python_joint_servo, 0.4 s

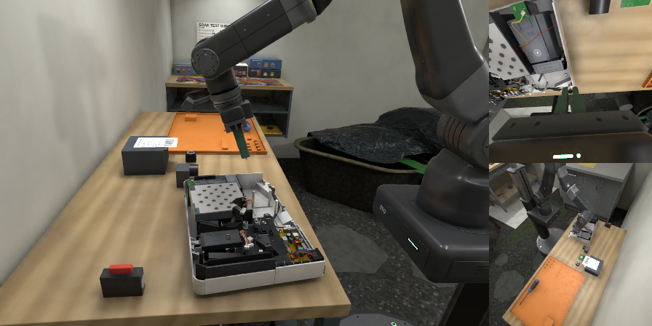R joints 6 44 79 -2 76 -9, 518 -126 117, -33 0 -94, 6 -100 -2, 8. Torso joints 490. Camera 566 523 379, -7 -91 -41, -100 6 5
arm.servo_j([0.113, 0.771, 1.371, -0.040, 1.332, -0.159])
arm.gripper.move(0.008)
torso.move(0.490)

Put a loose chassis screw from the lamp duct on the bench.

arm.servo_j([0.242, 0.946, 1.137, -0.118, 1.538, -0.216])
arm.gripper.move(0.006)
